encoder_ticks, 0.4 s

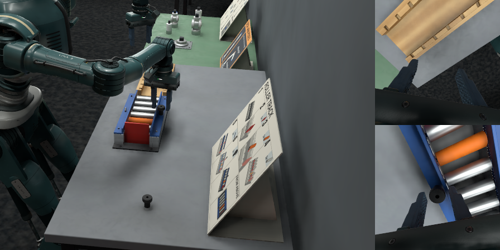R joints 83 14 -88 86 -97 91 -9, 466 -8 84, 0 -2 -100, -99 17 0, 38. L joints 86 94 -81 123 93 -94 -20, 322 411 152, 0 0 -100, -76 -65 0, 66. Torso joints 407. Base. Camera 649 -1512 858, -5 87 -49, 99 9 5
2991,2205,1048,3023,943,3082,1950,38,3028,3113,1130,3443,3110,975,1819,66,407,0,0,2048

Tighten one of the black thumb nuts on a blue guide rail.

2993,2207,1044,3023,945,3077,1838,38,3028,3112,1130,3442,3110,975,1819,66,407,0,0,2048
